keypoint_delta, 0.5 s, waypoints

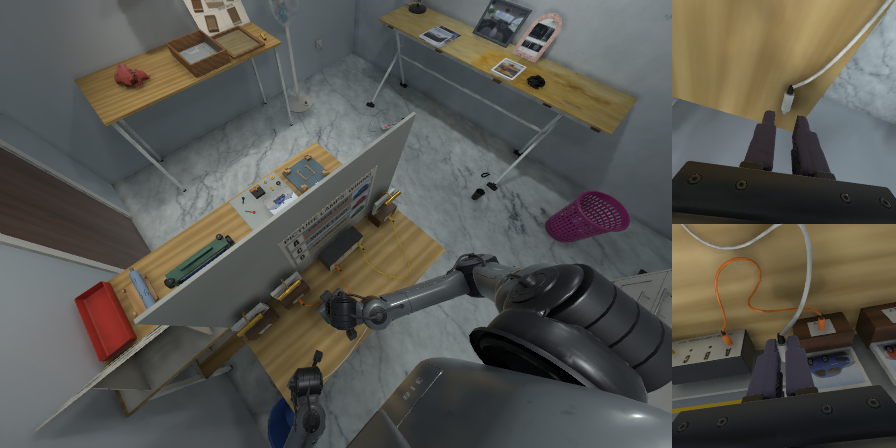R -30 804 95, -24 94 25, -73 0 -69, 11. L -117 920 -181, -20 94 -28, 81 0 -58, 22. Base. Camera 979, 0 90 43, 100 0 0

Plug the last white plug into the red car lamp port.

R501500500491500492507500507 L502540498500499501500500502 B500500500
